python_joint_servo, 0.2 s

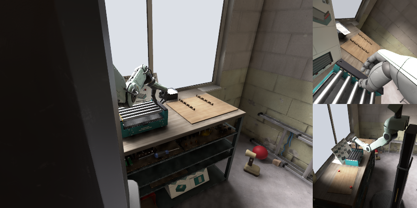R joints 20 41 56 -30 -76 57, 733 -327 144, 0 0 -100, 27 -96 0, 24, tips 20 34 148, 31 77 150, 9 78 150, -14 51 68. Torso joints 697. Base. Camera -275 -129 633, 88 -16 -44, -18 -98 -1
arm.servo_j([0.343, 0.713, 0.981, -0.528, -1.321, 0.987])
arm.gripper.move(0.024)
arm.move_thumb(0.020, 0.034, 0.148)
arm.move_index(0.031, 0.077, 0.150)
arm.move_middle(0.009, 0.078, 0.150)
arm.move_ring(-0.014, 0.051, 0.068)
torso.move(0.697)
base.move(0.000, 0.000, 0.000)

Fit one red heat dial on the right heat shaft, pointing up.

arm.gripper.move(0.034)
arm.move_thumb(0.020, 0.030, 0.148)
arm.move_index(0.031, 0.082, 0.150)
arm.move_middle(0.008, 0.083, 0.150)
arm.move_ring(-0.014, 0.048, 0.076)
